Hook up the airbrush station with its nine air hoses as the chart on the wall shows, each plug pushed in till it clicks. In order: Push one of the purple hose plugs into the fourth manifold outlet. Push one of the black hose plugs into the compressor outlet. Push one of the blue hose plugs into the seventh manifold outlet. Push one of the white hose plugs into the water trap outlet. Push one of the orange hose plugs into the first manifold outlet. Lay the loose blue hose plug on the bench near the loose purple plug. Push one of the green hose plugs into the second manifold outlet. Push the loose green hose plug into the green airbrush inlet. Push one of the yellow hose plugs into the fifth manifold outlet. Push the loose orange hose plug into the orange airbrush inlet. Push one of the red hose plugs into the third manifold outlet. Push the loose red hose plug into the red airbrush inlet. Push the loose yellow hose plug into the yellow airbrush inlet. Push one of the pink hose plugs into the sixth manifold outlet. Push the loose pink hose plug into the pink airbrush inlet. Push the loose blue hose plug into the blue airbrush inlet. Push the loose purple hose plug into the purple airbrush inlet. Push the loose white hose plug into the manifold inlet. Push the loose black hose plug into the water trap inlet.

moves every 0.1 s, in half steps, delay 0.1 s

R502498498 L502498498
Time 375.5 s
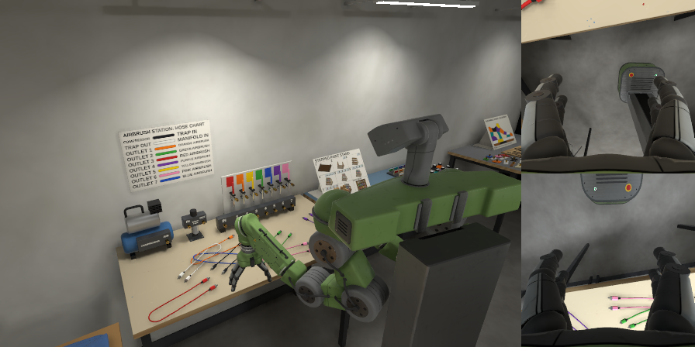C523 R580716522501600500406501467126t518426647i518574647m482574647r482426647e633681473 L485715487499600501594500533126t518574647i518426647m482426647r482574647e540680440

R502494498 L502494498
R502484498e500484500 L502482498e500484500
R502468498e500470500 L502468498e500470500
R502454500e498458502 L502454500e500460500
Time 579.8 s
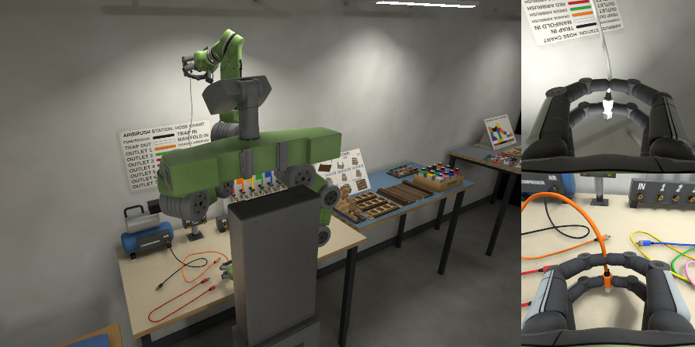C523 R459733531454542578585494553000t519494629i518504629m482511629r482487630e551678512 L430526565428540557430466437000t519508631i518494631m482489629r482511629e469577514

hold
hold
hold
hold
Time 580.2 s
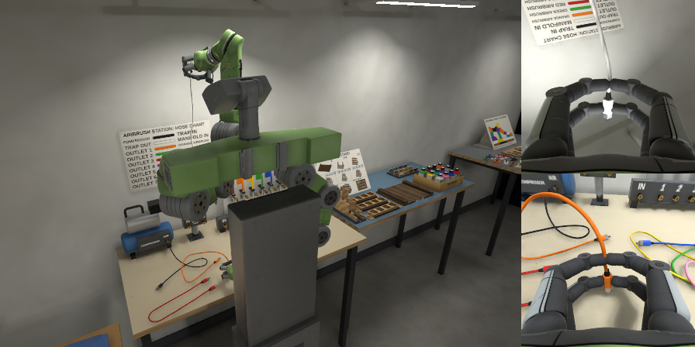C523 R459733531454542578585494553000t519494629i518504629m482511629r482487630e551678512 L430526565428540557430466437000t519508631i518494631m482489629r482511629e469577514

hold
hold
hold
hold
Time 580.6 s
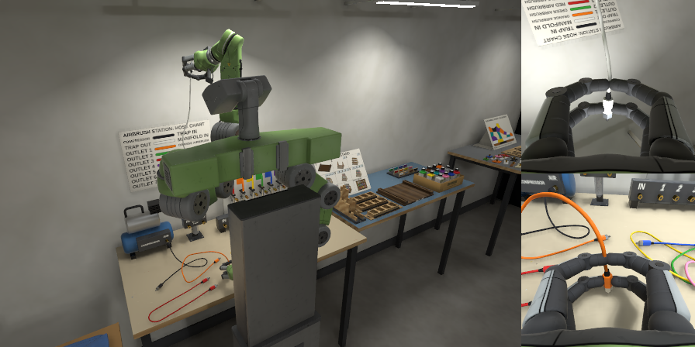C523 R459733531454542578585494553000t519494629i518504629m482511629r482487630e551678512 L430526565428540557430466437000t519508631i518494631m482489629r482511629e469577514

hold
hold
hold
hold
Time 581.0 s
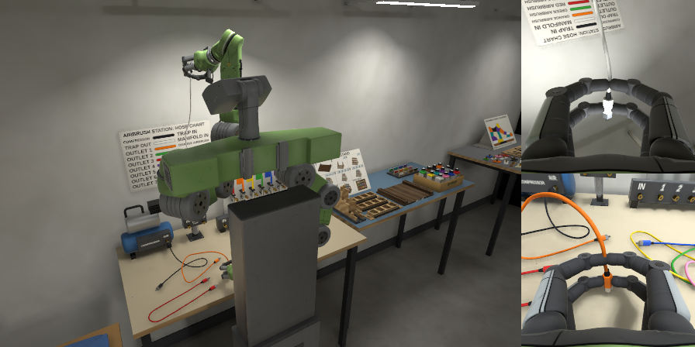C523 R459733531454542578585494553000t519495629i518504629m482511629r482487630e551678512 L430526565428540557430466437000t519508631i518494631m482489629r482511629e469577514

hold
hold
hold
hold
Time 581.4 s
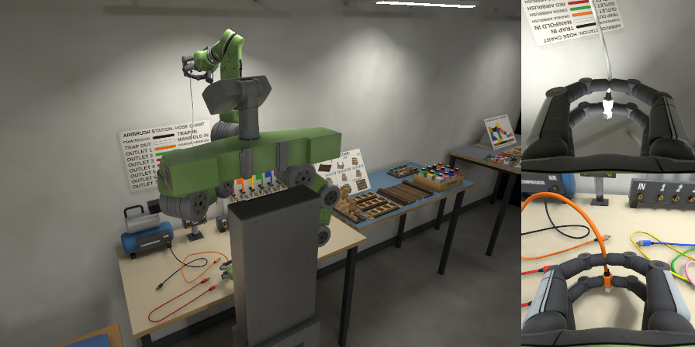C523 R459733531454542578585494553000t519495629i518504629m482511629r482487630e551678512 L430526565428540557430466437000t519508631i518494631m482489629r482511629e469577514

hold
hold
hold
hold
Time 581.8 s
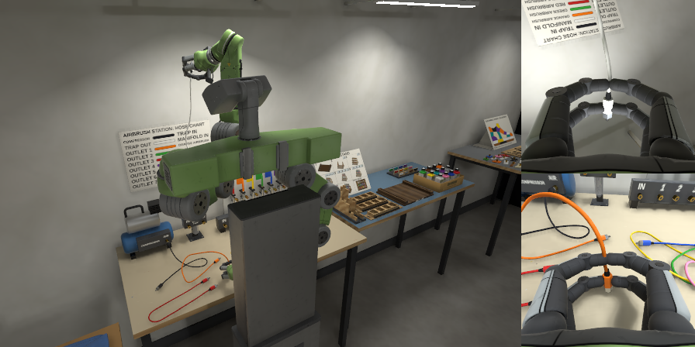C523 R459733531454542578585494553000t519495629i518504629m482511629r482487630e551678512 L430526565428540557430466437000t519508631i518494631m482489629r482511629e469577514

hold
Rm500475482
Ri500475481
hold
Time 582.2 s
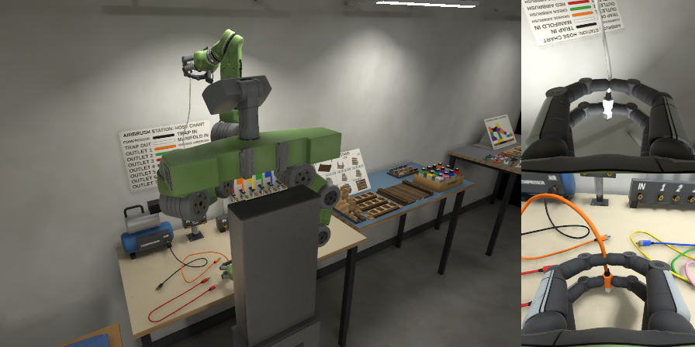C523 R459733531454542578585494553000t519494629i518504629m482511629r482487630e551678512 L430526565428540557430466437000t519508631i518494631m482489629r482511629e469577514

hold
hold
hold
hold
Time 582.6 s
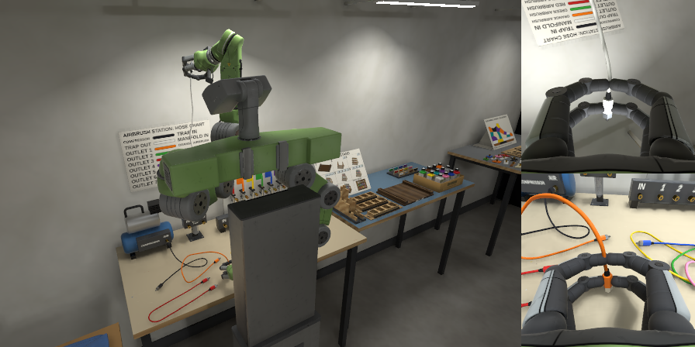C523 R459733531454542578585494553000t519494630i518504629m482511629r482487630e551678512 L430526565428540557430466437000t519508631i518494631m482489629r482511629e469577514

hold
hold
hold
hold
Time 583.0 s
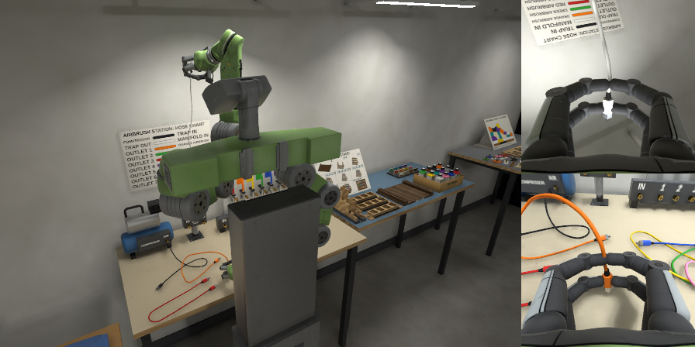C523 R459733531454542578585494553000t519494630i518504629m482511629r482487630e551678512 L430526565428540557430466437000t519508631i518494631m482489629r482511629e469577514

hold
hold
hold
hold
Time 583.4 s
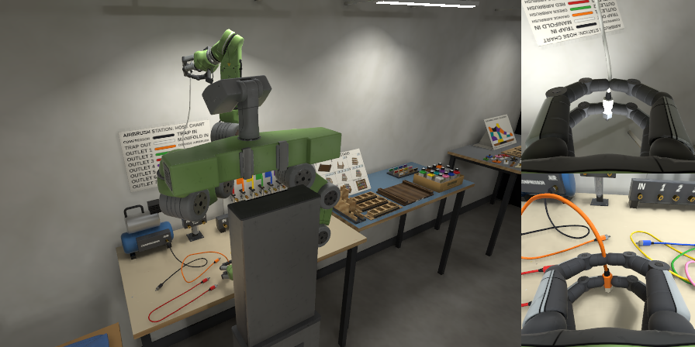C523 R459733531454542578585494553000t519494630i518504629m482511629r482487630e551678512 L430526565428540557430466437000t519508631i518494631m482489629r482511629e469577514

hold
hold
hold
hold
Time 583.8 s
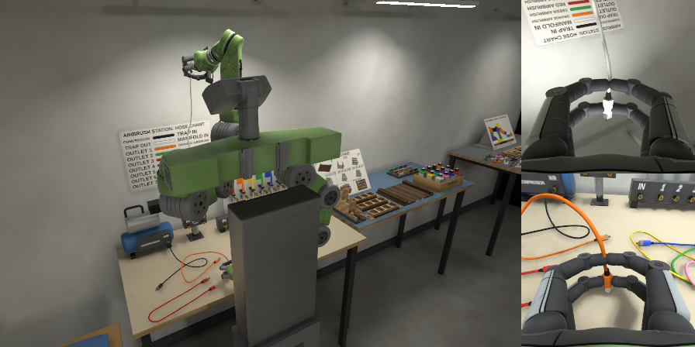C523 R459733531454542578585494553000t519494630i518504629m482511629r482487630e551678512 L430526565428540557430466437000t519508631i518494631m482489629r482511629e469577514

hold
hold
hold
hold
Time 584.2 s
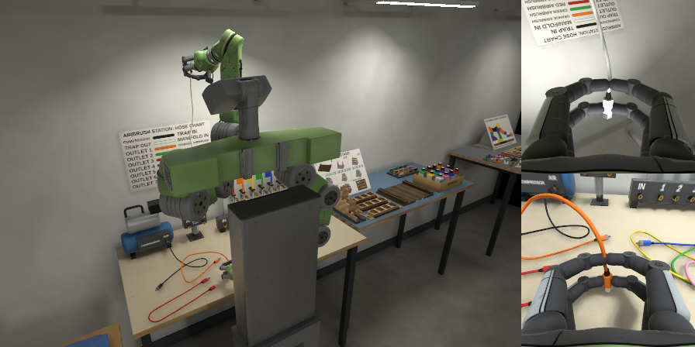C523 R459733531454542578585494553000t519494630i518504629m482511629r482487630e551678512 L430526565428540557430466437000t519508631i518494631m482489629r482511629e469577514

hold
hold
hold
hold
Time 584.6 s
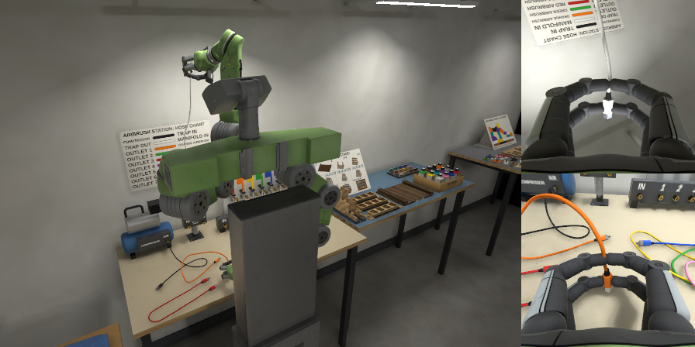C523 R459733531454542578585494553000t519494630i518504629m482511629r482487630e551678512 L430526565428540557430466437000t519508631i518494631m482489629r482511629e469577514

hold
hold
hold
hold
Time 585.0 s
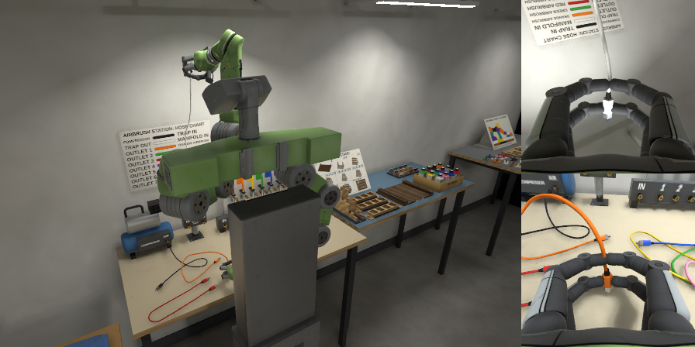C523 R459733531454542578585494553000t519494630i518504629m482511629r482487630e551678512 L430526565428540557430466437000t519508631i518494631m482489629r482511629e469577514

hold
hold
hold
hold
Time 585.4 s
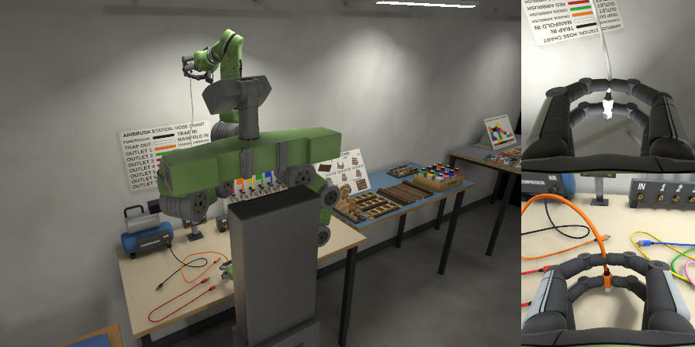C523 R459733531454542578585494553000t519494630i518504629m482511629r482487630e551678512 L430526565428540557430466437000t519508631i518494631m482489629r482511629e469577514

hold
hold
hold
Rt500516487
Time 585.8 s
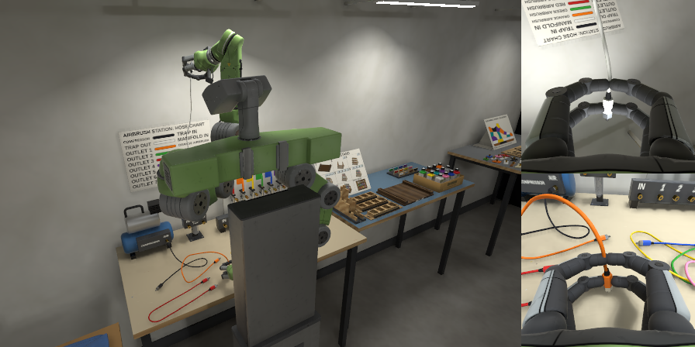C523 R459733531454542578585494553000t519494630i518504629m482511629r482487630e551678512 L430526565428540557430466437000t519508631i518494631m482489629r482511629e469577514

hold
hold
hold
hold
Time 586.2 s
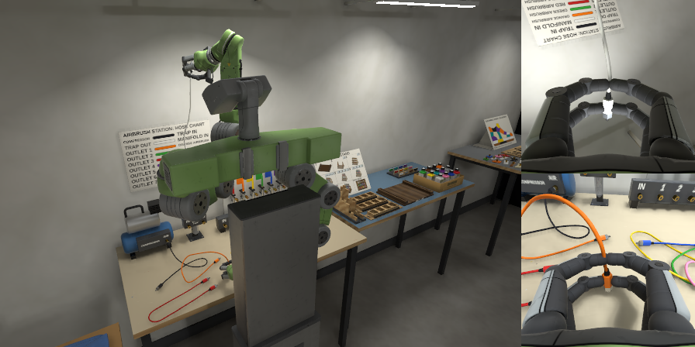C523 R459733531454542578585494553000t519494630i518504629m482511629r482487630e551678512 L430526565428540557430466437000t519508631i518494631m482489629r482511629e469577514

hold
hold
hold
hold
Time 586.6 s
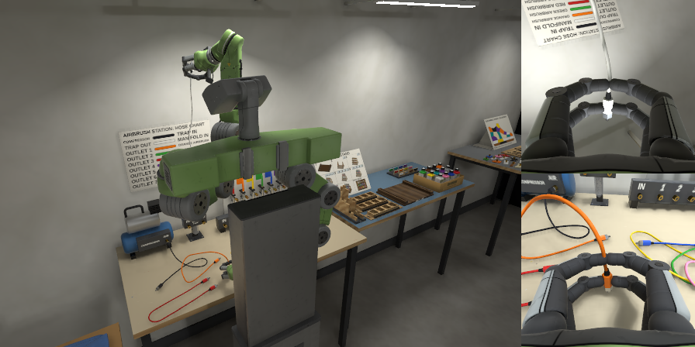C523 R459733531454542578585494553000t519494630i518504629m482511629r482487630e551678512 L430526565428540557430466437000t519508631i518494631m482489629r482511629e469577514

hold
hold
hold
hold
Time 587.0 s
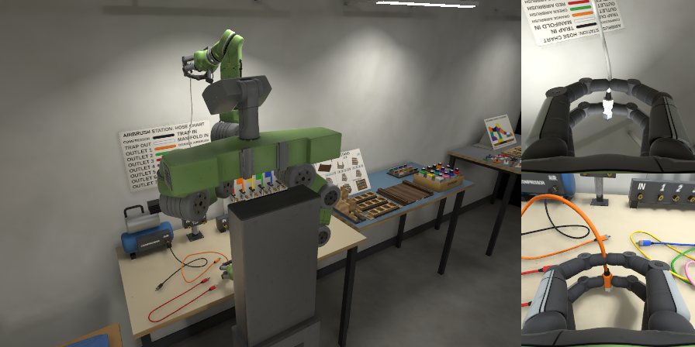C523 R459733531454542578585494553000t519494630i518504629m482511629r482487630e551678512 L430526565428540557430466437000t519508631i518494631m482489629r482511629e469577514

hold
hold
hold
hold
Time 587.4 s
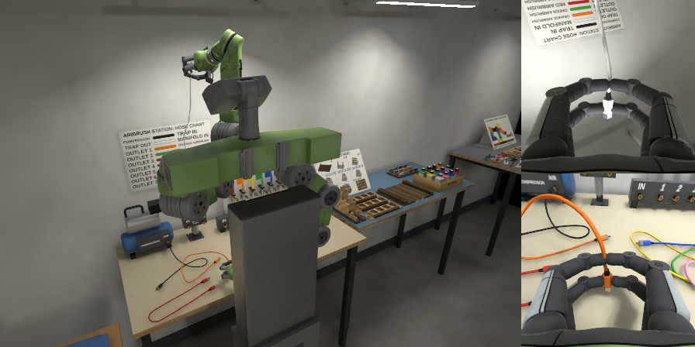C523 R459733530454542578585494553000t519494630i518504629m482511629r482487630e551678512 L430526565428540557430466437000t519508631i518494631m482489629r482511629e469577514

hold
hold
hold
L500498494
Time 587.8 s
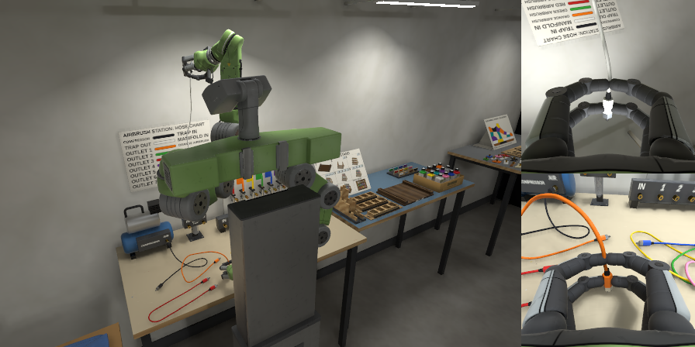C523 R459733531454542578585494553000t519494630i518504629m482511629r482487630e551678512 L430526565428540557430466437000t519508631i518494631m482489629r482511629e469577514

hold
hold
hold
hold
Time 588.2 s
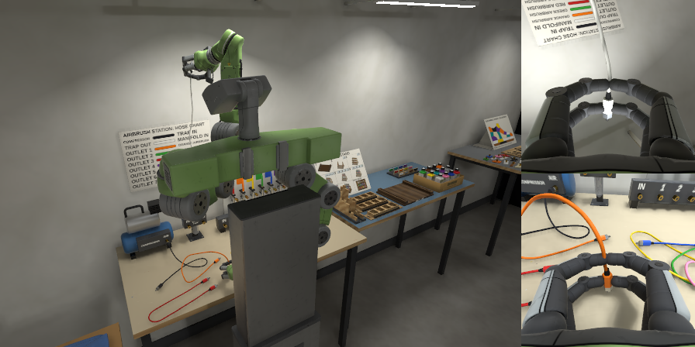C523 R459733530454542578585494553000t519494630i518504629m482511629r482487630e551678512 L431526565428540557430466437000t519508631i518494631m482489629r482511629e469577514

hold
hold
hold
hold
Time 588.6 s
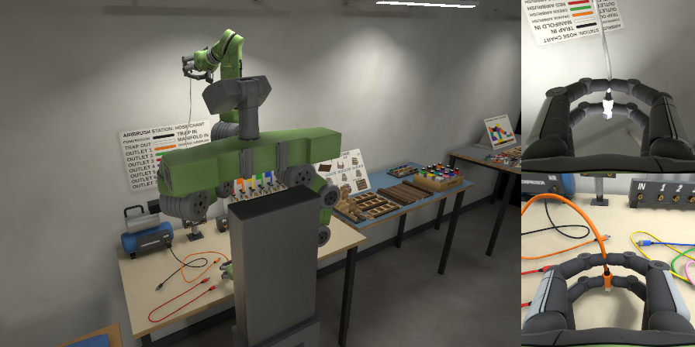C523 R459733531454542578585494553000t519494630i518504629m482511629r482487630e551678512 L430526565428540557430466437000t519508631i518494631m482489629r482511629e469577514

hold
hold
hold
hold
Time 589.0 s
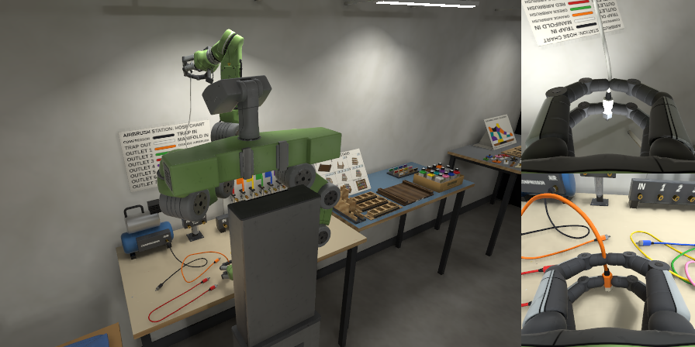C523 R459733531454542578585494553000t519494630i518504629m482511629r482487630e551678512 L430526565428540557430466437000t519508631i518494631m482489629r482511629e469577514

hold
hold
hold
hold
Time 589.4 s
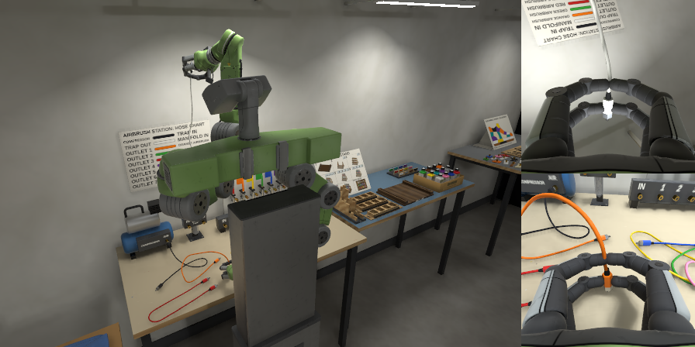C523 R459733531454542578585494553000t519494630i518504629m482511629r482487630e551678512 L430526565428540557430466437000t519508631i518494631m482489629r482511629e469577514

hold
hold
hold
hold
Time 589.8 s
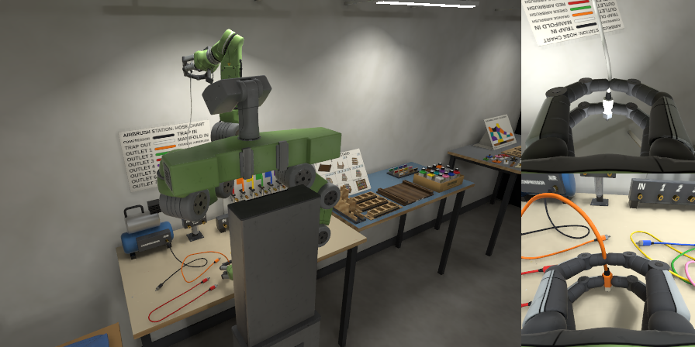C523 R459733531454542578585494553000t519494630i518504629m482511629r482487630e551678512 L430526565428540557430466437000t519508631i518494631m482489629r482511629e469577514

hold
hold
hold
hold
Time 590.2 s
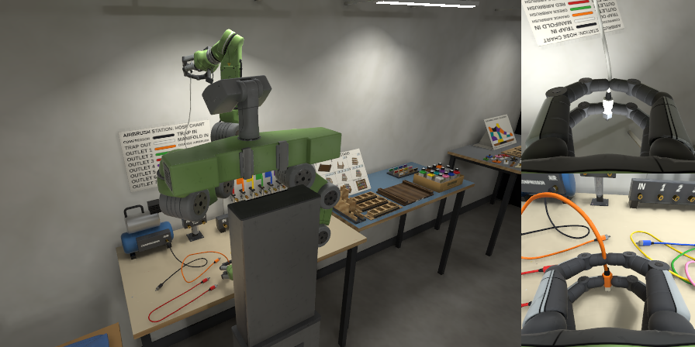C523 R459733531454542578585494553000t519494630i518504629m482511629r482487630e551678512 L430526565428540557430466437000t519508631i518494631m482489629r482511629e469577514

hold
hold
hold
hold
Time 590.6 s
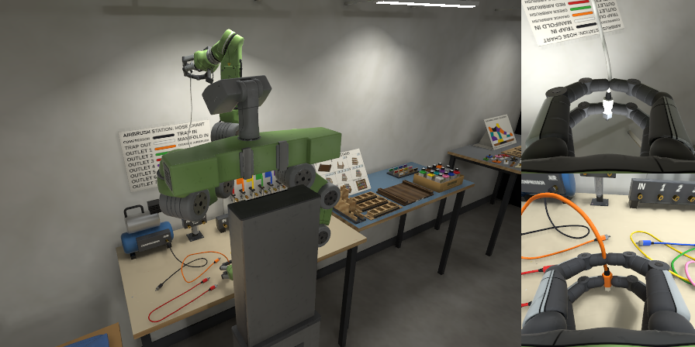C523 R459733531454542578585494553000t519494630i518504629m482511629r482487630e551678512 L430526565428540557430466437000t519508631i518494631m482489629r482511629e469577514

hold
hold
hold
hold
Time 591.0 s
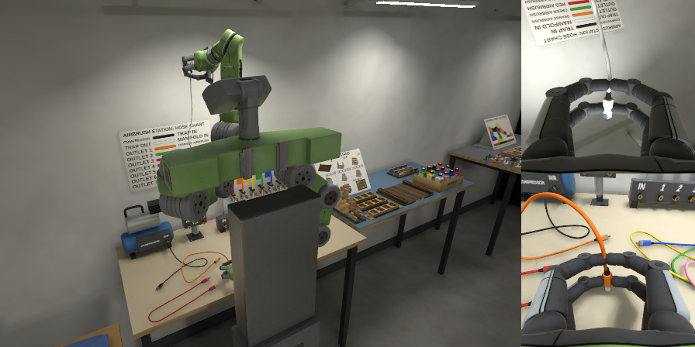C523 R459733531454542578585494553000t519494630i518504629m482511629r482487630e551678512 L430526565428540557430466437000t519508631i518494631m482489629r482511629e469577514

hold
hold
hold
hold
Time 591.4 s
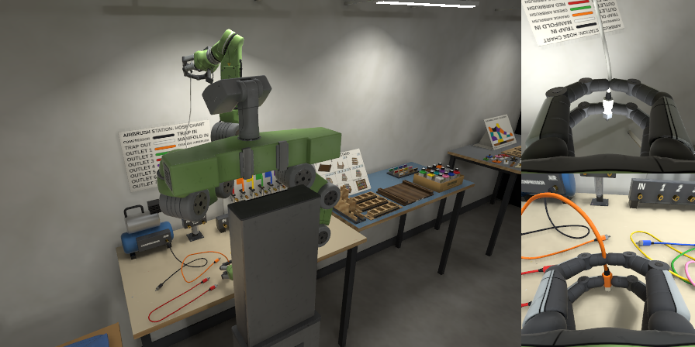C523 R459733531454542578585494553000t519494630i518504629m482511629r482487630e551678512 L430526565428540557430466437000t519508631i518494631m482489629r482511629e469577514

hold
hold
hold
hold
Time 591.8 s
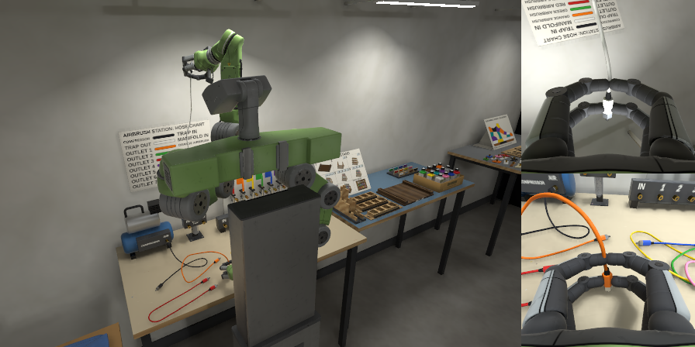C523 R459733531454542578585494553000t519494630i518504629m482511629r482487630e551678512 L431526565428540557430466437000t519508631i518494631m482489629r482511629e469577514

hold
hold
hold
hold
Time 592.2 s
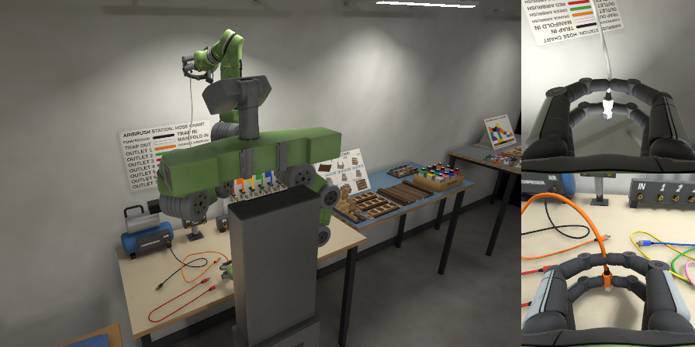C523 R459733531454542578585494553000t519494630i518504629m482511629r482487630e551678512 L430526565428540557430466437000t519508631i518494631m482489629r482511629e469577514

hold
hold
hold
hold
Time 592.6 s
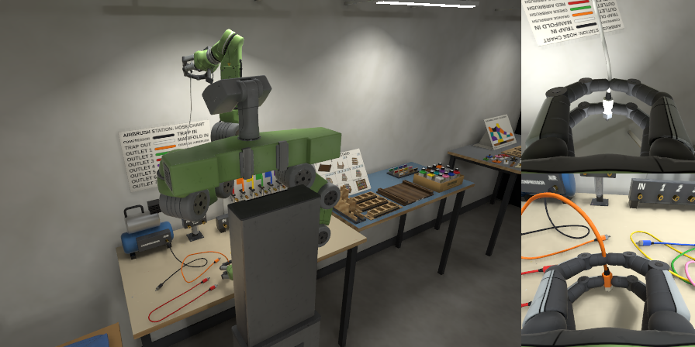C523 R459733531454542578585494553000t519494630i518504629m482511629r482487630e551678512 L430526565428540557430466437000t519508631i518494631m482489629r482511629e469577514

hold
hold
hold
hold
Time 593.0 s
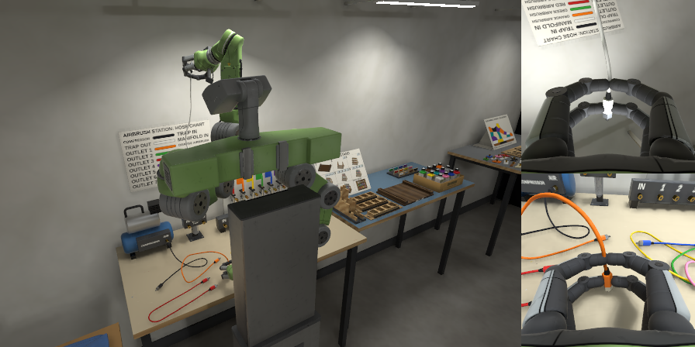C523 R459733531454542578585494553000t519494630i518504629m482511629r482487630e551678512 L430526565428540557430466437000t519508631i518494631m482489629r482511629e469577514

hold
hold
hold
hold
